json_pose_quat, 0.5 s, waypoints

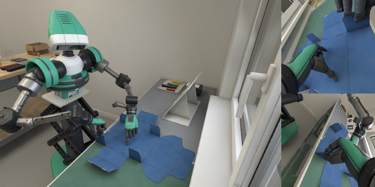R 440 -195 59, 18 0 -98, 2 100 0, 0, tips 15 37 125, 24 53 126, 6 53 126, -10 40 66, -21 39 60. L 562 -73 12, 1 1 -100, -49 87 0, 72, tips 16 12 122, 15 -106 123, 6 -44 74, -10 -41 66, -21 -39 59. Base. Camera 1004 -782 710, -42 80 -44, 88 48 3
{"right": {"position": [0.440, -0.195, 0.059], "rotation": [0.090, 0.008, 0.996, 0.000], "gripper": 0.000, "thumb": [0.015, 0.037, 0.125], "index": [0.024, 0.053, 0.126], "middle": [0.006, 0.053, 0.126], "ring": [-0.010, 0.040, 0.066], "little": [-0.021, 0.039, 0.060]}, "left": {"position": [0.562, -0.073, 0.012], "rotation": [0.004, -0.252, 0.968, 0.003], "gripper": 0.072, "thumb": [0.016, 0.012, 0.122], "index": [0.015, -0.106, 0.123], "middle": [0.006, -0.044, 0.074], "ring": [-0.010, -0.041, 0.066], "little": [-0.021, -0.039, 0.059]}, "base": [0.000, 0.000, 0.000]}

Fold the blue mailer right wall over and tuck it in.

{"right": {"position": [0.480, -0.196, 0.069], "rotation": [0.090, 0.010, 0.996, 0.001], "gripper": 0.001, "thumb": [0.018, 0.063, 0.114], "index": [0.021, 0.041, 0.121], "middle": [0.005, 0.041, 0.118], "ring": [-0.010, 0.040, 0.061], "little": [-0.020, 0.040, 0.055]}, "left": {"position": [0.562, -0.072, -0.005], "rotation": [-0.004, -0.252, 0.968, 0.024], "gripper": 0.076, "thumb": [0.014, 0.016, 0.120], "index": [0.018, -0.106, 0.124], "middle": [0.006, -0.043, 0.074], "ring": [-0.010, -0.040, 0.066]}}
